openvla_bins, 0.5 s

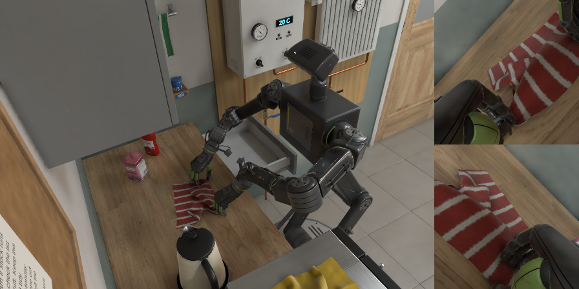R -63 163 1528, 6 79 61, -81 40 -44, 32, tips 15 23 125, 21 70 125, 4 70 125, -13 70 122, -27 72 109. L 28 261 1375, 3 79 61, 98 -13 12, 0, tips 14 -49 120, 20 -55 125, 4 -51 124, -13 -48 122, -28 -51 109. Base. Camera 2002, -9 -78 -62

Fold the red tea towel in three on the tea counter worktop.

125 129 127 128 128 128 0 130 151 121 127 115 125 128 119 126 128 125 128 128 125 128 128 128 128 128 128 128 0 128 128 128 128 128 128 128 128 128 128 128 128 128 128 128 128 128 128
